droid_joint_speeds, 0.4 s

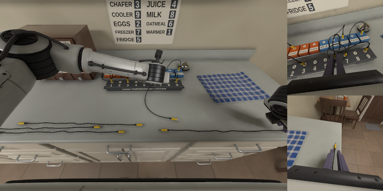R joints 97 90 -113 125 45 -104 -54, 315 -579 49, 0 -70 -71, -100 1 0, 17. L joints 96 5 -108 90 48 -70 95, 590 -52 63, 71 -6 -71, -8 -100 0, 9. Torso joints 399. Base. Head 0 50. Camera 146 0 450, 64 0 -77, 0 -100 0

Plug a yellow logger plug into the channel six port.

[0.00, -0.01, 0.00, -0.01, 0.00, 0.00, 0.00, 0.87, -0.07, -0.01, -0.03, -0.03, -0.07, 0.03, 0.03, 1.00, 0.000, 0.000, 0.000, 0.000, 0.00, 0.00]
